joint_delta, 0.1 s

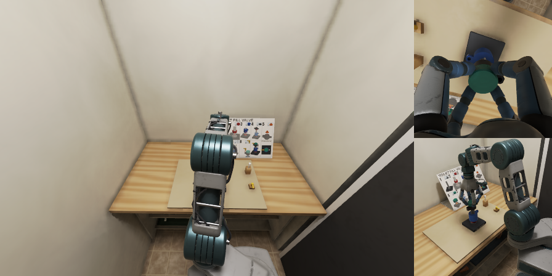R joints -47 66 14 98 0 68 -71, 526 -2 190, -1 0 -100, 63 78 0, 43, tips 0 -31 156, 32 0 157, 0 31 158, -31 0 157. Torso joints 588. Base. Camera 26 148 755, 79 -15 -60, -18 -98 0

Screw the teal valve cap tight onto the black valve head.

R497499502497512501557486t500522490i463500480m500462478r535500480 B500500500
